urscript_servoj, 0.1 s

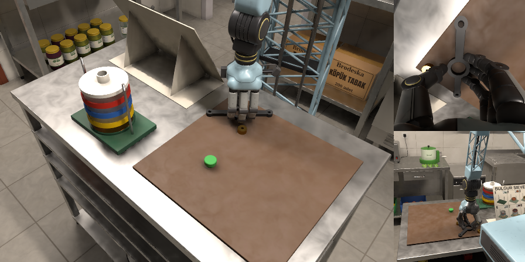R joints -8 48 -2 122 8 9 -33, 581 59 34, 1 0 -100, 84 54 1, 51, tips 0 -40 176, 30 18 178, 0 35 178, -30 18 178. Torso joints 668. Base. Camera 1326 393 718, -60 -40 -69, -55 84 -1
servoj([-0.1357, 0.8435, -0.0267, 2.1281, 0.1332, 0.1652, -0.5783])
rq_move(170)
set_thumb([0.000, -0.040, 0.176])
set_index([0.030, 0.018, 0.178])
set_middle([0.000, 0.035, 0.178])
set_ring([-0.030, 0.018, 0.178])
set_torso([0.668])
set_base([0.000, 0.000, 0.0000])

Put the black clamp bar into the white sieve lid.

servoj([-0.1362, 0.8279, -0.0274, 2.1345, 0.1324, 0.1721, -0.5772])
rq_move(195)
set_thumb([0.000, -0.029, 0.174])
set_index([0.030, 0.012, 0.177])
set_middle([0.000, 0.028, 0.177])
set_ring([-0.030, 0.013, 0.176])
